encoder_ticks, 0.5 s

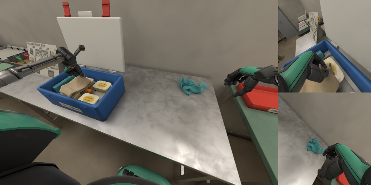R joints 57 67 -42 118 60 -66 30, 530 -236 1051, 17 4 -98, 95 26 18, 47, tips 15 16 124, 21 78 125, 4 77 125, -12 78 122, -28 80 109. L joints 61 83 -59 86 49 -71 97, 500 620 966, 26 -4 -97, -14 -99 1, 0, tips 15 -37 123, 16 -56 124, 7 -45 63, -10 -43 56, -22 -42 51. Torso joints 275. Base. Head 20 40. Camera 120 29 1332, 66 26 -71, 34 -94 -3
2696,2810,1574,3388,2734,1302,2388,47,15,16,124,21,78,125,4,77,125,-12,78,122,-28,80,109,2739,2998,1374,3031,2610,1237,3149,0,15,-37,123,16,-56,124,7,-45,63,-10,-43,56,-22,-42,51,275,0,0,2048,2277,2502

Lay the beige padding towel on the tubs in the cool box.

2696,2811,1574,3389,2734,1303,2389,47,15,15,125,21,78,125,4,77,125,-13,78,122,-28,80,109,2747,3020,1383,3056,2622,1200,3139,0,17,-50,118,18,-44,119,7,-45,63,-10,-43,55,-22,-42,51,275,0,0,2048,2277,2502
